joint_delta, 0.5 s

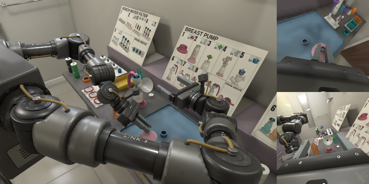R joints 81 70 -104 101 14 47 -101, 534 -278 270, 23 97 0, 97 -23 0, 91. L joints 82 -10 -103 99 -33 -36 -62, 410 -261 118, 27 -72 -64, -90 -43 11, 15. Torso joints 771. Base. Camera -8 -644 710, 57 57 -59, 68 -73 -6

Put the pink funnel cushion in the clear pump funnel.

L477615570574541517587492 B500500500
